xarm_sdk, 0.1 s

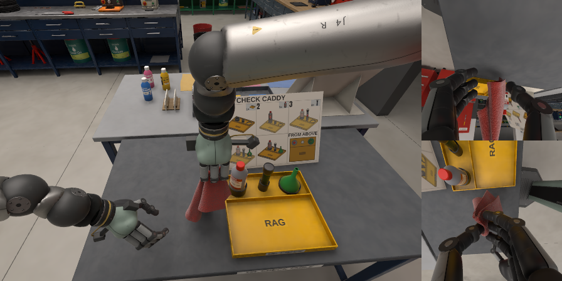R 447 38 264, -1 0 -100, -98 -18 1, 2, tips 0 -21 144, 23 -6 144, 0 -1 146, -23 -6 144. L 379 195 108, 27 -56 -79, 90 43 0, 52, tips 0 36 145, 23 -34 146, 0 -34 147, -23 -34 147. Base. Camera 137 11 677, 72 8 -68, 11 -99 0
right.set_servo_cartesian([446.6, 38.0, 263.5, 179.6, -0.1, -79.5])
right.set_gripper_position(16)
right.move_thumb(0.0, -20.6, 143.6)
right.move_index(23.0, -6.0, 143.7)
right.move_middle(0.0, -0.5, 145.7)
right.move_ring(-23.0, -5.9, 143.7)
left.set_servo_cartesian([378.6, 194.6, 107.7, 179.7, 38.2, 115.6])
left.set_gripper_position(347)
left.move_thumb(0.0, 35.6, 144.8)
left.move_index(23.0, -33.7, 146.4)
left.move_middle(0.0, -33.6, 147.0)
left.move_ring(-23.0, -33.7, 146.6)
base.move(0.0, 0.0, 0.0)

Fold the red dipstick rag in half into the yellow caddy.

right.set_servo_cartesian([446.3, 37.8, 263.4, 179.7, -0.1, -79.5])
right.set_gripper_position(0)
right.move_thumb(0.0, -13.5, 141.3)
right.move_index(23.0, -5.6, 143.3)
right.move_middle(0.0, -6.1, 143.5)
right.move_ring(-23.0, -6.6, 143.3)
left.move_thumb(0.0, 35.0, 145.0)
left.move_index(23.0, -33.8, 146.3)
left.move_middle(0.0, -33.7, 146.9)
left.move_ring(-23.0, -33.6, 146.4)
base.move(0.0, -0.1, 0.0)
